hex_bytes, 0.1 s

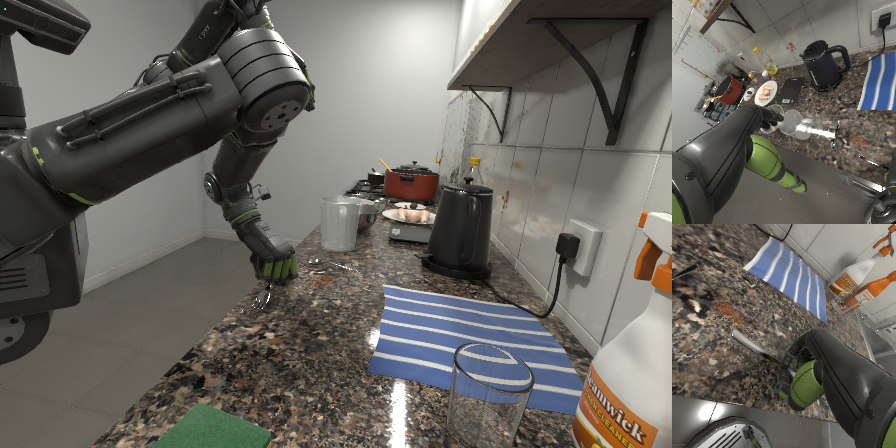R -105 297 604, 0 100 0, 92 0 -40, 0, tips 17 36 106, 19 53 108, 7 44 63, -10 41 57, -22 40 52. L -113 -67 777, 0 100 0, -83 0 -55, 96, tips 15 12 123, 21 -106 124, 4 -106 125, -13 -107 122, -28 -104 102. Camera 321, 2 26 97, 100 -6 0

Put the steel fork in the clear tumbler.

8048007D4800800800FFF800800800800800800800800800800800800800800800800800800800800800000800800800800800800800800800800800800800800800
